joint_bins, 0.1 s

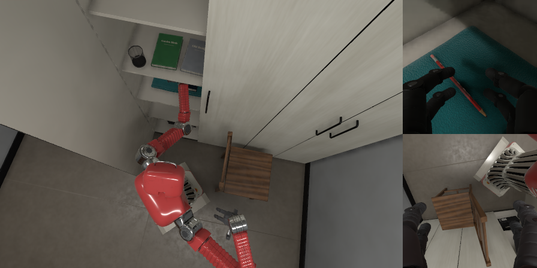R joints 139 73 -77 132 137 -115 -56, 261 -307 1126, 3 3 -100, -61 79 0, 126, tips 18 -74 147, 18 74 147, -18 74 147, -18 -74 147. L joints 62 9 45 83 -59 -83 115, 505 726 917, 0 71 -70, 100 0 0, 45, tips 18 31 147, 18 -30 147, -18 -30 147, -18 30 147. Torso joints 335. Camera 152 -114 2365, 19 22 -96, 83 -55 4

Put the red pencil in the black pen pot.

128 128 128 128 128 128 128 255 128 128 128 128 128 128 128 128 128 128 128 128 127 127 128 129 128 128 129 92 128 128 128 128 128 128 128 128 128 128 128 128 128
